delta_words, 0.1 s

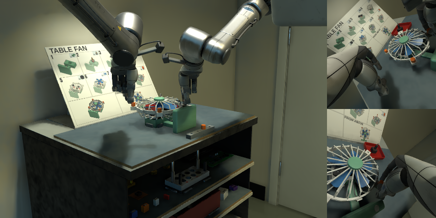R 69 267 1121, 0 100 0, -4 0 100, 0, tips 18 39 122, 19 63 124, 7 48 70, -11 46 62. L -108 228 993, 0 100 0, 30 0 -95, 15, tips 16 -28 122, 18 -73 123, 7 -47 80, -11 -44 71. Camera 346, 0 25 97, 100 2 0

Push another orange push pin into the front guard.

R down 3 close 1t501511496i502490495m500501498r500501498 L right 0 open 1t500500500m500500500r500500500
